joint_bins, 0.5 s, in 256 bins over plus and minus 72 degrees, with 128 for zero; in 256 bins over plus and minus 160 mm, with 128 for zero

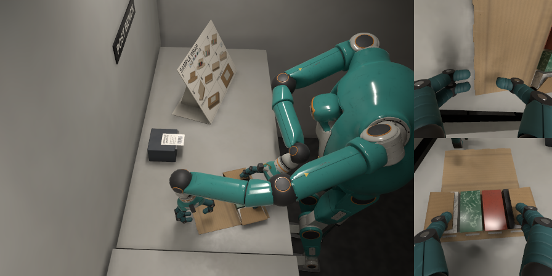R joints 86 -5 -86 85 -147 82 1, 375 240 45, 60 23 -77, 40 -92 4, 117, tips 0 -67 146, 12 66 147, -12 70 147. L joints 70 47 -54 42 -98 95 -150, 548 371 31, -19 -9 -98, -89 -39 21, 40, tips 0 30 129, 12 -28 131, -12 -28 130. Torso joints 485. Base. Camera 421 989 1141, 11 -66 -74, -99 -17 1

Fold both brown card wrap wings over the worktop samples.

128 128 128 128 128 128 128 237 128 128 128 128 128 128 128 128 128 126 129 128 129 128 127 128 81 128 128 128 128 128 128 128 128 128 128 128 128 128
